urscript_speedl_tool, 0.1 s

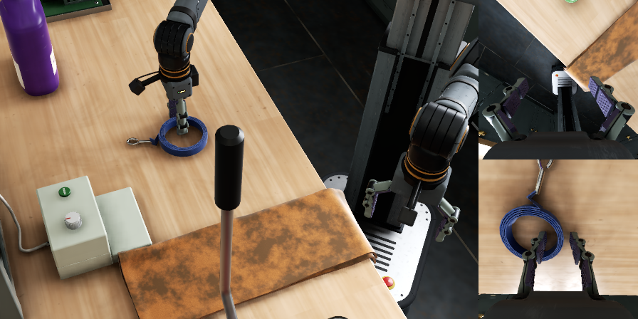R -102 1084 1059, 0 100 0, -37 0 93, 44. L 303 899 647, 0 100 0, -92 0 39, 106. Camera 1103, 3 75 66, 100 -3 0

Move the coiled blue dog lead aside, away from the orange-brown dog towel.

speedl(in_tool([0.003, -0.002, -0.004, 0.00, 0.00, 0.00]), a=5) # right
rq_move(183) # right
speedl(in_tool([0.000, 0.000, 0.000, 0.00, 0.00, 0.00]), a=5) # left
rq_move(0) # left
